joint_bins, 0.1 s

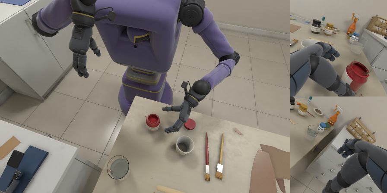R joints 102 11 -58 102 54 -116 72, 538 -25 297, 0 0 -100, 100 0 0, 83, tips 17 -11 104, 26 92 107, 7 92 107. L joints 12 53 -11 119 45 -34 77, 548 271 67, 33 -78 -53, -92 -39 0, 83, tips 17 11 104, 26 -92 107, 7 -92 107. Torso joints 206. Camera 841 268 649, -54 -17 -83, -31 95 0

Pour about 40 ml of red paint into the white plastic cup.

128 128 128 128 128 128 128 255 128 128 128 128 128 128 128 128 128 133 119 123 125 120 125 128 255 128 128 128 128 128 128 128 128 128 128
